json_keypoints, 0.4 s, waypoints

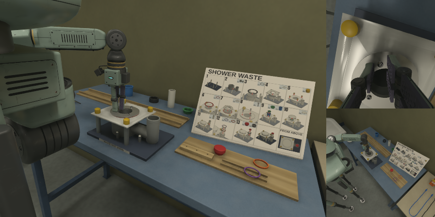R 552 100 970, 0 0 -100, 96 29 0, 20. Base. Camera 40 -398 1252, 81 46 -37, 52 -85 7
{"arm": {"points": [551.9, 100.1, 1089.9, 532.5, 94.7, 970.0, 570.7, 106.1, 969.9]}, "base": [0.0, 0.0, 0.000]}

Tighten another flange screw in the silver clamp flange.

{"arm": {"points": [551.3, 100.4, 1087.9, 537.4, 96.1, 967.9, 566.0, 104.4, 967.9]}}
